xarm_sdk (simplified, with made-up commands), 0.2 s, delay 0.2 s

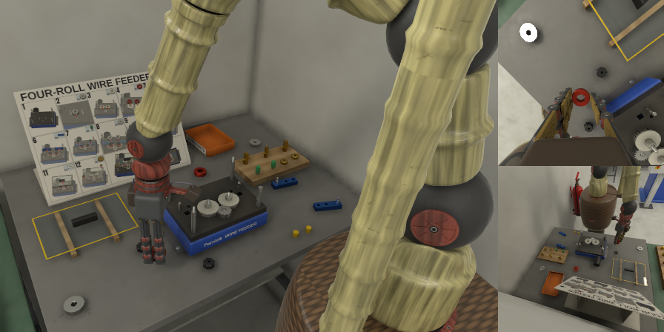R 412 289 70, 0 0 -100, 88 -48 0, 37. Base. Camera -198 441 726, 71 -42 -57, -46 -88 8
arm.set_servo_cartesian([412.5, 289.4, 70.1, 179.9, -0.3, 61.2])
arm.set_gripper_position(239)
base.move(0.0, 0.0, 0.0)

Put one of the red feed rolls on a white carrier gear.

arm.set_servo_cartesian([431.7, 250.1, 157.1, 180.3, 0.1, 67.3])
arm.set_gripper_position(183)
base.move(0.2, -0.1, 0.0)
